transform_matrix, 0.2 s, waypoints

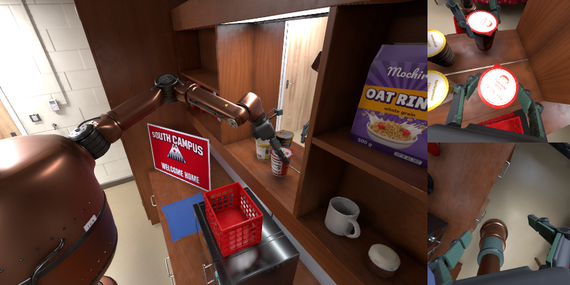R 575 -249 1165, 0 0 -100, 0 -100 0, 138. L 679 594 1414, 52 17 -84, 31 -95 -1, 89. Camera 694 -161 1885, -35 80 -49, 93 36 -7
right matrix: 1.000 0.000 -0.002 0.575 0.000 -1.000 0.001 -0.249 -0.002 -0.001 -1.000 1.165; gripper: 0.138
left matrix: 0.800 0.305 0.517 0.679 0.253 -0.952 0.170 0.594 0.544 -0.005 -0.839 1.414; gripper: 0.089

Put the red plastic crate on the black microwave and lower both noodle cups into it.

right matrix: 1.000 0.001 -0.001 0.575 0.001 -1.000 0.000 -0.249 -0.001 0.000 -1.000 1.165
left matrix: 0.839 0.100 0.536 0.648 0.085 -0.995 0.054 0.554 0.538 0.000 -0.843 1.417; gripper: 0.085
